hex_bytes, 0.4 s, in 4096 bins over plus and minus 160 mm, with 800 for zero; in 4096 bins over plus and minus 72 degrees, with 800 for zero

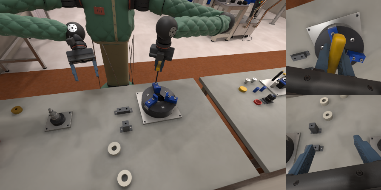R -234 418 456, 30 62 -72, -92 0 -38, 80. L 110 430 557, 0 100 0, 96 0 -28, 17. Camera 648, 5 76 65, 100 -6 0

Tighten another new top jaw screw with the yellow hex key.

8017FE8068008008004547F880C7A18097FAA02FFF
